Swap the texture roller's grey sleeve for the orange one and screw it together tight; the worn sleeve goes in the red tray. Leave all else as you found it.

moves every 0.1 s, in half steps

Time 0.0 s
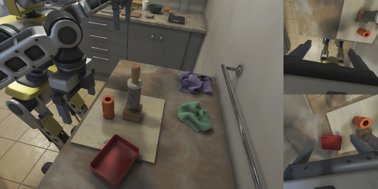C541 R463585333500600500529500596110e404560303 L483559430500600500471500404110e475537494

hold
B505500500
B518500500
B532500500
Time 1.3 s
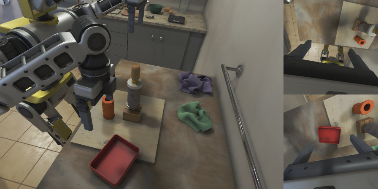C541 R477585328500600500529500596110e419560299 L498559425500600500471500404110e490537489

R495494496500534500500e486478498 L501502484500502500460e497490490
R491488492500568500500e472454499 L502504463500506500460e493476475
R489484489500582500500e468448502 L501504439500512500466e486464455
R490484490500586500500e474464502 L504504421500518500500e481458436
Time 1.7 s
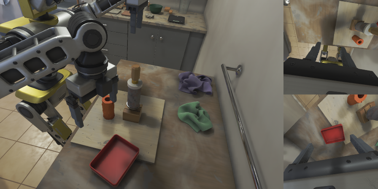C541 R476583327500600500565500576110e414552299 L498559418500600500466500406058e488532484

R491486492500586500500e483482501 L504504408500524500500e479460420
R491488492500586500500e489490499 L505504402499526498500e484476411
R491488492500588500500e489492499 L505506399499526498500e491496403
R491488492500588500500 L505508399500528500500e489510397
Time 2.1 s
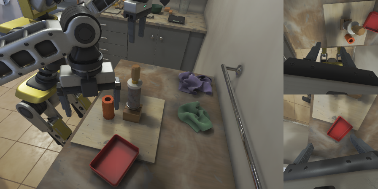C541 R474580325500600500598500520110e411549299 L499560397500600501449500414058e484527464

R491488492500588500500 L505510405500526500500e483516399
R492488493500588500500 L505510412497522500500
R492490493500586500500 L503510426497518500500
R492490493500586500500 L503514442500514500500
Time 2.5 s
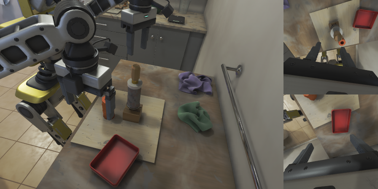C541 R472577323500600500589500455110e409548299 L500562378499600500435500424058e480531443

R492488493500588500500 L502514460500508500500
R492488493500588500500e488488501 L501514479499504498500
R492488493500586500500e487486503 L501508492
R492488493500586500500
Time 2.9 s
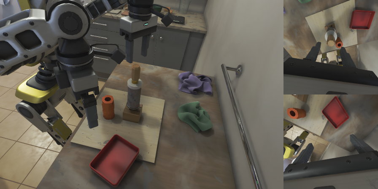C541 R470575322500600500549500413110e407546299 L500565372500600500432500427058e477533437

R492488493500588500500
R492488493500586500500
R492488493500586500500
R491488492500586500500
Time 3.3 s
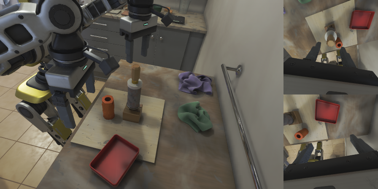C541 R468572320500600500478500403110e405545299 L500565372500600500432500426058e477533437

R490486490500586500500e487488503
R490486490500584500500e488484504
R491486492500578500500e490488503
R491488492500566500500e486484505
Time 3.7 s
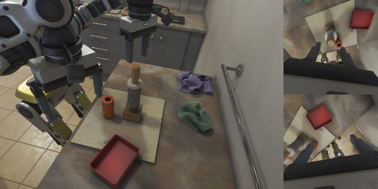C541 R466569318500600500424500435110e402543299 L500565372500600500432500426058e477533437

R494492495500540500500e489484506
hold
hold
hold
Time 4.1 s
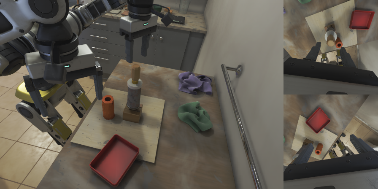C541 R465568318500600500414500449110e401541300 L500565372500600500432500426058e477533437

L500518500500500500492
L500536500
L500552500
L500560500
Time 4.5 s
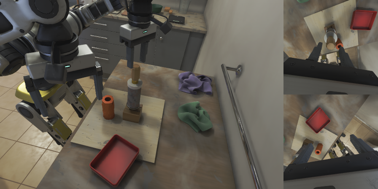C541 R465568318500600500414500449110e401541300 L500572372500600500432500426050e481536439

L500556500
L498546501
L498534501
L500522500
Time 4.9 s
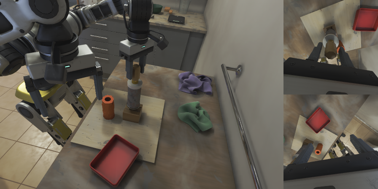C541 R465568318500600500414500449110e401541300 L500582372500600500432500426050e484539442

L500510500
L500504500
hold
hold
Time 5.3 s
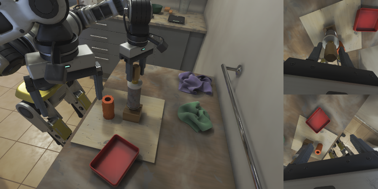C541 R465568318500600500414500449110e401541300 L500584372500600500432500426050e485540442

L500498500500496500472
L500498500500490500500
L500500500500472500500
L500500500500452500500e494488499
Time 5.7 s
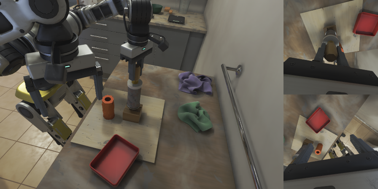C541 R465568318500600500414500449110e401541300 L500584372500600500444500417031e485540442

L500500500500426500500
L500500500500406500500
L500500500500400500500
L500500500500398500500
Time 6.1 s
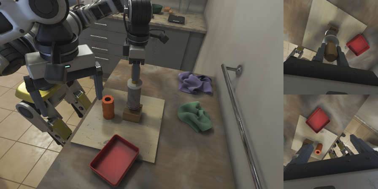C541 R465568318500600500414500449110e401541300 L500584372500600500510500401031e483537442

L500500500500398500500
L500500500500398500500e488484497
L500500500500398500500
L500500500500398500500
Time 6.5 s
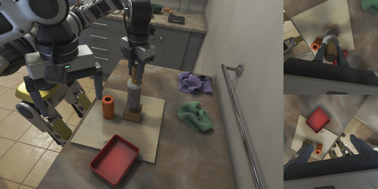C541 R465568318500600500414500449110e401541300 L500584372500600500577500436031e481534442

L500500500500398500500
L500500500500398500500
L500500500500398500500e488482497
L500500500500398500500
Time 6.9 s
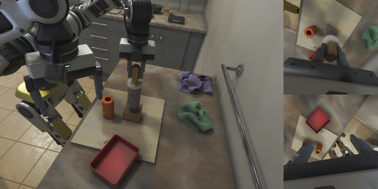C541 R465568318500600500414500449110e401541300 L500584372500600500600500509031e479531441

L500500500500398500500
L500500500500398500500
L500500500500398500500
L500500500500398500500e479484493
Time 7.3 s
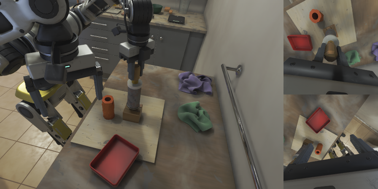C541 R465568318500600500414500449110e401541300 L500584372500600500572500569031e476528440

L500500500500398500500e485488494
L500500500500398500500
L500500500500398500500e503502500
L500500500500398500500
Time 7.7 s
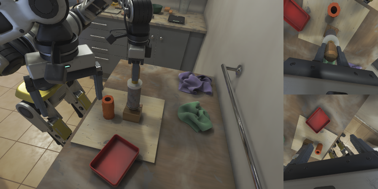C541 R465568318500600500414500449110e401541300 L500584372500600500494500600031e474527439

L502500499500398500500e503504500
L502500499500398500500
L500500500500398500500e501502502
L500500500500398500500
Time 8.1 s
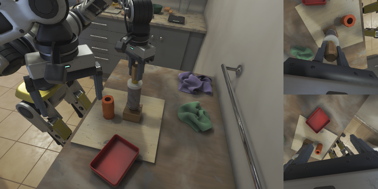C541 R465568318500600500414500449110e401541300 L500583372500600500426500567031e474527439

L500500500500398500500e501500502
L500500500500396500500
L500500500500396500500
L500500500500406500500
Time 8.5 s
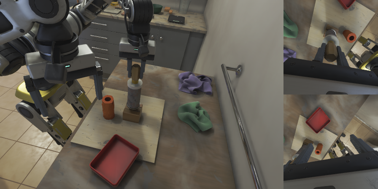C541 R465568318500600500414500449110e401541300 L500583372500600500400500496031e473526439

L500500500500442500500
L500500500500478500500
hold
hold
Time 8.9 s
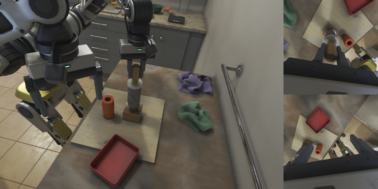C541 R465568318500600500414500449110e401541300 L500583372500600500402500478031e472525438

L500500500500520500515
L500500500500544500514
L500500500500572500500
L500500500500596500500
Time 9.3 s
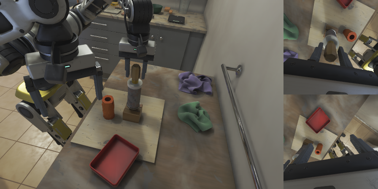C541 R465568318500600500414500449110e401541300 L500583372500600500402500519045e474526439

L500500500500606500500
L500500500500606500500
L500500500500606500500
L500500500500606500500
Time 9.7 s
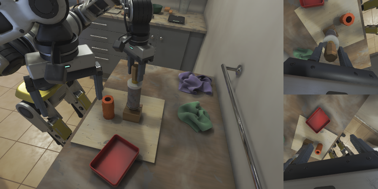C541 R465568318500600500414500449110e401541300 L500583372500600500446500584045e477530441

L500500500500606500500
L500500500500608500500
L500500500500608500500
L500500500499606498500e507506502
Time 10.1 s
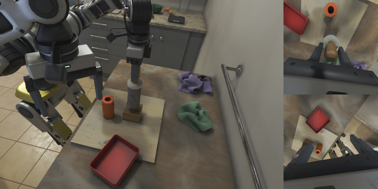C541 R465568318500600500414500449110e401541300 L500583372500600500525500597045e480533441

L500502500500606500500
R500500500 L500500500500608500500
L500500500500608500500
L500500500500606500500
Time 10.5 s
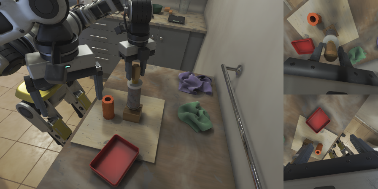C541 R465568318500600500414500449110e401541300 L500583372500600500587500548045e482536442

L500500500500606500500
L500500500500608500500
L500500500500608500500
L500500500500606500500
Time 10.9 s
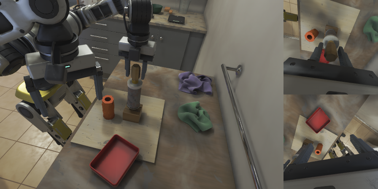C541 R465568318500600500414500449110e401541300 L500583372500600500595500470045e484539442

L500500500500606500500
L500502500500608500500
L500502500500608500500
L500500500500606500500e502504499
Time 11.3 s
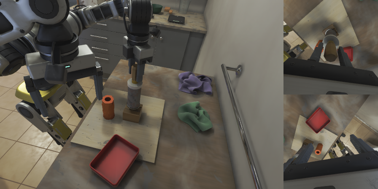C541 R465568318500600500414500449110e401541300 L500583372500600500543500410045e486542442

L500500500500606500500
L500500500500608500500
L500500500500608500500
L500500500500600500500
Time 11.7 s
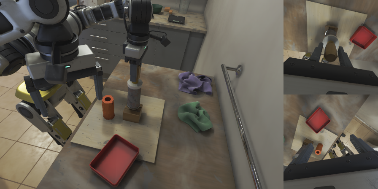C541 R465568318500600500414500449110e401541300 L500583372500600500474500403045e486543442

L500500500500562500500
hold
hold
hold
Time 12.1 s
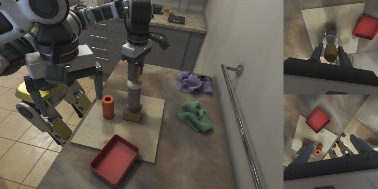C541 R465568318500600500414500449110e401541300 L500583372500600500449500414045e487544441

L500500500500486500477
L500500500500468500500
L500500500500438500500
L500500500500410500500
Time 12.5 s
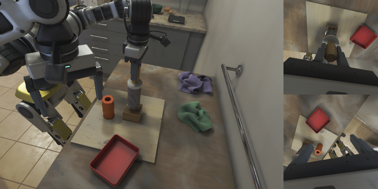C541 R465568318500600500414500449110e401541300 L500583372500600500481500402031e486544442

L500500500500398500500
L500498500500396500500
L500498500500396500500e493484501
L500498500500396500500
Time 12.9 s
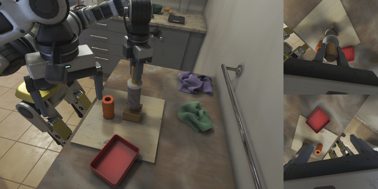C541 R465568318500600500414500449110e401541300 L500583372500600500556500417031e485541442

L500498500500396500500
L500498500500396500500
L500498500500394500500
L500498500500394500500
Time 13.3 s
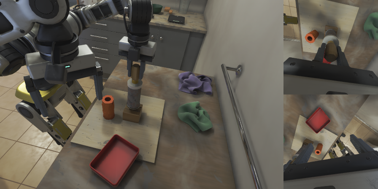C541 R465568318500600500414500449110e401541300 L500583372500600500598500483031e484539442

L500498500500396500500
L500498500500396500500e490482500
L500498500500396500500
L499498498500396500500
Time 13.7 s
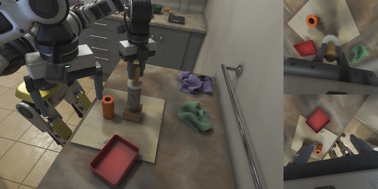C541 R465568318500600500414500449110e401541300 L500583372500600500582500558031e483536442

L499498498500396500500
L500498500499396498500
L500498500499396498500
L500498500500394500500
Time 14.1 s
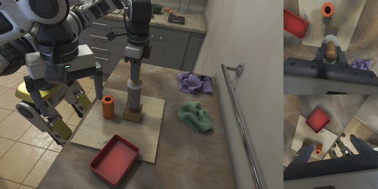C541 R465568318500600500414500449110e401541300 L500583372500600500516500599031e481533441

L502498499500394500500
L500498500499396498500e483480498
L500498500499396498500
L500498500500396500500
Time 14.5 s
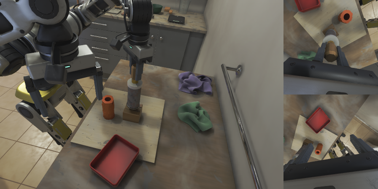C541 R465568318500600500414500449110e401541300 L500583372500600500441500581031e478530441

L502498499500396500500
L500498500500396500500
L500498500500396500500
L500498500500402500500
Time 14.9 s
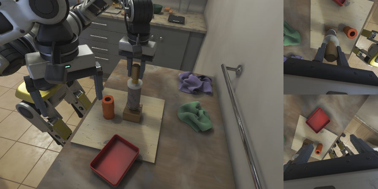C541 R465568318500600500414500449110e401541300 L500583372500600500401500515031e475527440

L500498500500440500500
L500500500500480500500
hold
hold
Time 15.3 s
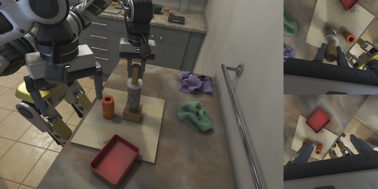C541 R465568318500600500414500449110e401541300 L500583372500600500400500498031e474527439

L500498500500518500515
L500498500500542500514
L501498502500572500500
L501502502500596500500
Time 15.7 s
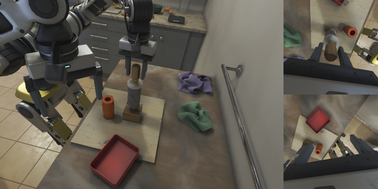C541 R465568318500600500414500449110e401541300 L501583372500600500407500538045e475528440

L500502500500606500500e511508504
L499502498500608500500
L499500498500608500500
L500500500500608500500
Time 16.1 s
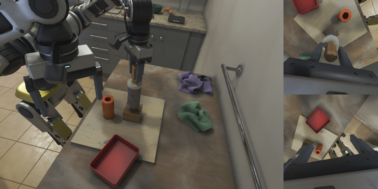C541 R465568318500600500414500449110e401541300 L500583372500600500464500593045e478530441

L500500500499608498500
L500500500500608500500
L500500500500608500500
L500500500500608500500
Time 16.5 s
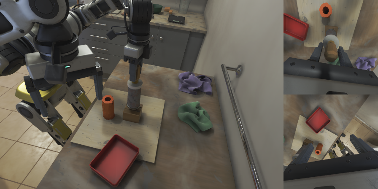C541 R465568318500600500414500449110e401541300 L500583372500600500544500590045e481534441

L500500503500608500500
L500500500500608500500
L500500500500608500500
L499502498500608500500
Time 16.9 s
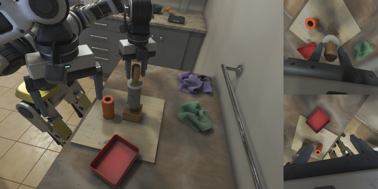C541 R465568318500600500414500449110e401541300 L500583372500600500592500538045e483537442

L500500500500608500500e504506502
L500500500500608500500
L500500500500608500500
L500502500500608500500
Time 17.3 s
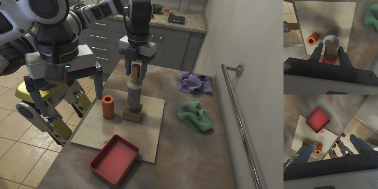C541 R465568318500600500414500449110e401541300 L500583372500600500586500449045e485539442

L500500500500608500500
L500500500500608500500
L500500500500608500500
L500500500500608500500
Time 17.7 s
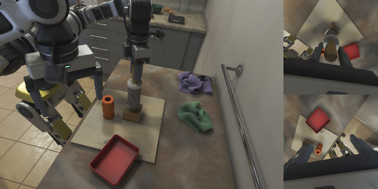C541 R465568318500600500414500449110e401541300 L500583372500600500532500405045e486542442

L500498500500608500500
L500500500500608500500
L500500500500608500500
L500500500500600500500
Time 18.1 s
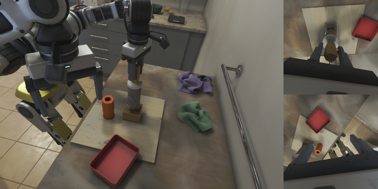C541 R465568318500600500414500449110e401541300 L500583372500600500444500417045e487544441

L500500500500562500500
L500500500500522500500
hold
hold
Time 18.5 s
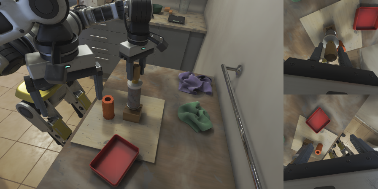C541 R465568318500600500414500449110e401541300 L500583372500600500430500429045e487545441

L500500500500486500477
L500500500500468500500
L500500500500436500500e494488499
L500500500501406502500
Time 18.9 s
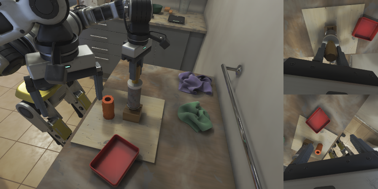C541 R465568318500600500414500449110e401541300 L500583372500600500451500413031e487544441

L500500500501394502500
L498500501500392500500
L498500501500392500500
L500500500501392502500
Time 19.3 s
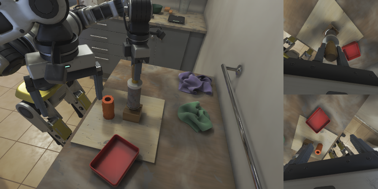C541 R465568318500600500414500449110e401541300 L500583372500600500539500408031e486542442

L500500500501390502500
L500500500500390500500
L500500500500392500500
L500500500500392500500e491482502
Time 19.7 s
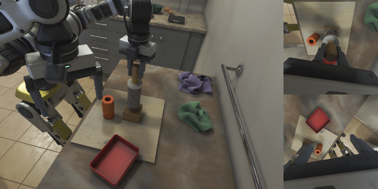C541 R465568318500600500414500449110e401541300 L500583372500600500594500466031e485540442

L500500500500392500500
L500500500500392500500
L500500500500390500500
L500500500500390500500
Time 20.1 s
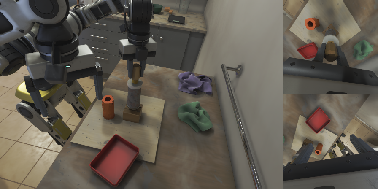C541 R465568318500600500414500449110e401541300 L500583372500600500589500546031e483537442

L500500500500392500500
L500500500500392500500
L500500500500392500500
L500500500500392500500e487480500
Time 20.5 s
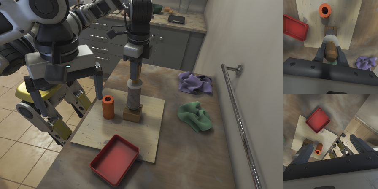C541 R465568318500600500414500449110e401541300 L500583372500600500527500596031e481534442

L500500500500392500500
L500500500500390500500
L500500500500390500500
L500500500500392500500
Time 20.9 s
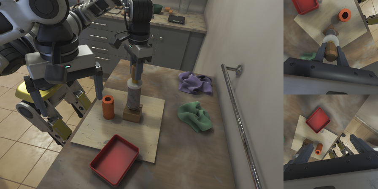C541 R465568318500600500414500449110e401541300 L500583372500600500447500585031e478530441

L500500500500392500500
L500500500500392500500
L500500500500392500500
L500500500500398500500
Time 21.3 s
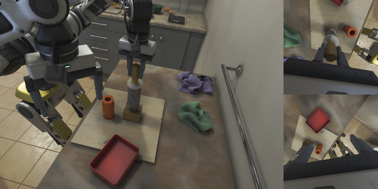C541 R465568318500600500414500449110e401541300 L500583372500600500402500520031e476527440

L502500499500436500500
hold
hold
L500500500500500500500
L500500500500502500514
